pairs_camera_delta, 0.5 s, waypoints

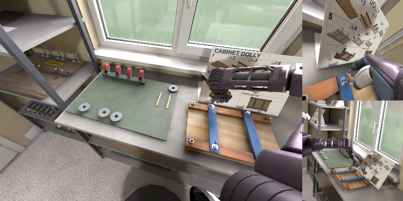R 322 2 611, -4 66 75, 92 -26 28, 12, tips 13 27 105, 20 52 105, 6 52 105, -8 33 55, -18 33 49. Base. Head -15 49. Camera 559, 0 -66 -75

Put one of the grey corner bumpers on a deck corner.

position x=-53 y=-64 z=-1 rotation rx=+0.3 ry=-11.4 rz=-13.8 grip=+60 thumb thumb_x=+0 thumb_y=-32 thumb_z=+0 index index_x=+0 index_y=+31 index_z=+0 middle middle_x=+0 middle_y=+32 middle_z=+0 ring ring_x=+0 ring_y=+0 ring_z=+0 little little_x=+0 little_y=-1 little_z=+1 | base forward=+0 left=+0 turn_left=+0.0 | head pan=+0.1 tilt=+0.0
